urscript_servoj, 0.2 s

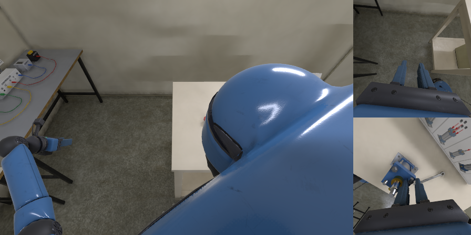R joints 95 49 43 0 -92 83, 22 -833 169, 0 -1 -100, 3 -100 1, 19. L joints -10 40 60 26 -77 132, 723 9 207, 31 -48 -82, -84 -54 0, 30. Torso joints 842. Base. Head -48 52. Camera 81 -57 876, 41 -46 -79, -74 -67 0
servoj([1.6650, 0.8632, 0.7565, -0.0017, -1.6129, 1.4421]) # right
rq_move(203) # right
servoj([-0.1710, 0.7040, 1.0513, 0.4478, -1.3393, 2.3060]) # left
rq_move(173) # left
set_torso([0.842])
set_base([0.000, 0.000, 0.0000])
set_head([-0.8388, 0.9076])

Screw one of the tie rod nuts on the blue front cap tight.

servoj([1.6797, 0.9072, 0.6705, 0.0029, -1.5593, 1.0698]) # right
servoj([-0.1720, 0.7042, 1.0508, 0.4470, -1.3388, 2.3067]) # left
set_head([-0.8372, 0.9078])
